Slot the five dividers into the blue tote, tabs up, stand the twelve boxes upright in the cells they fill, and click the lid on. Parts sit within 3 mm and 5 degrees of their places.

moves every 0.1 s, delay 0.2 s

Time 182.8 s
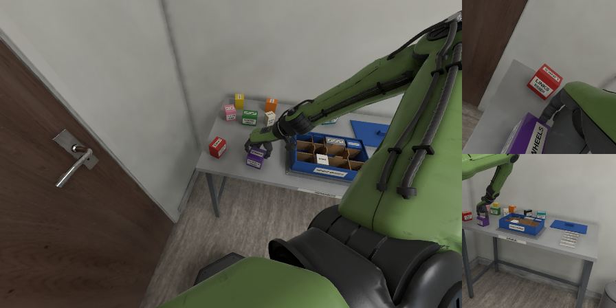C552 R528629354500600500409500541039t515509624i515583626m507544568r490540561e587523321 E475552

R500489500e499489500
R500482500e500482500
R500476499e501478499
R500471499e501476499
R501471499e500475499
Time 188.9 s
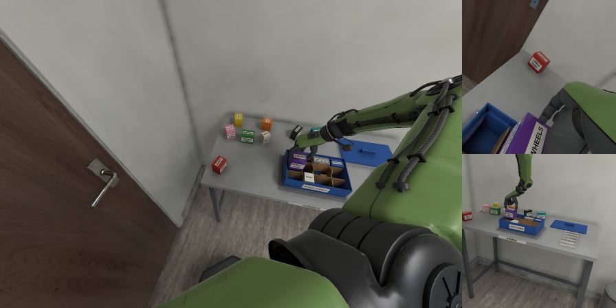C552 R578645363501600500402501522039t515509625i515583626m507544567r490541559e601543313 E475552

R500505500e501506499
R500505500e501506499
R500505500e501506499
R500505500e501506499
R500505500e501506499
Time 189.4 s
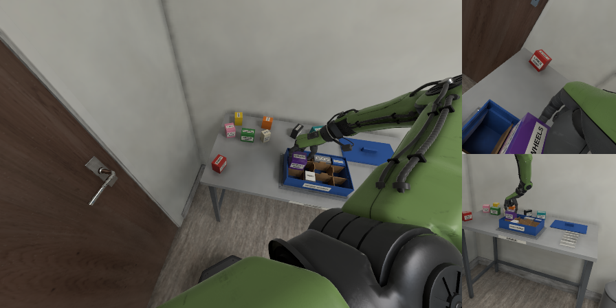C552 R578645363501600500402501522039t515509625i515583626m507544567r490541559e601543313 E475552

R499505500e501506499
R499505500e501506499
R499505500e501506499
R500504500e501505499
R500504500t501506500e501505499
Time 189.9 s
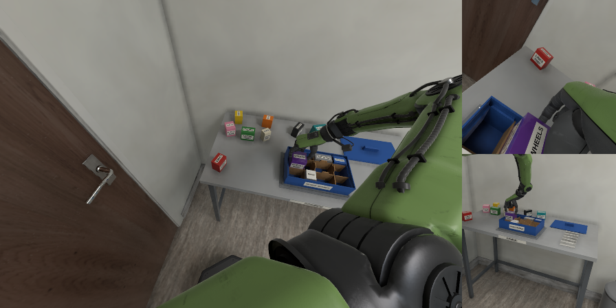C552 R578645363501600500402501522039t515509625i515583626m507544567r490541559e601543313 E475552

R500504500e501505499
R500504500e501505499
R500504500e501505499
R499504500e501504499
R499503500e501504499
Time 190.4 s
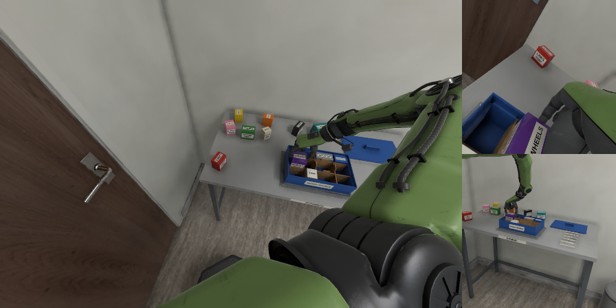C552 R578645363501600500402501522039t516509625i515583626m507544567r490541559e601543313 E475552

R500502500e501503499
R500502500e501503499
hold
R499502500
hold
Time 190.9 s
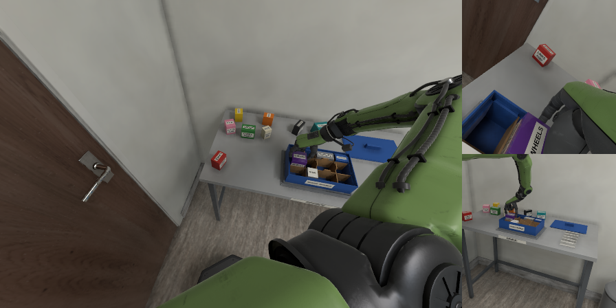C552 R578645363501600500402501522039t516509625i515583626m507544567r490541559e601543313 E475552

R500501500
R500499500
hold
hold
hold
hold
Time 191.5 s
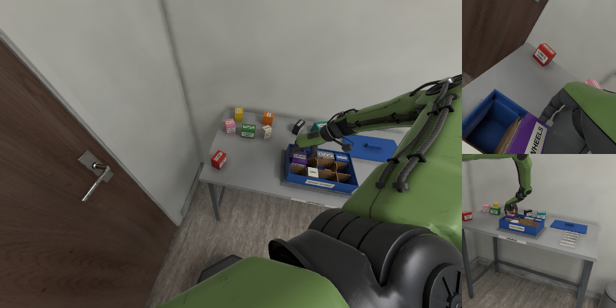C552 R578645363501600499402501522039t516509625i515583626m507544567r490541559e601543313 E475552

Rt500504500i500497500
Rt500501500i500499500
Rt500499500i500501500
Rt500497500i500503500
Rt500496500i500504500
Rt500497500i500504500m500500501r500500501
Rm500500504r500499504
Rm500500506r500499505
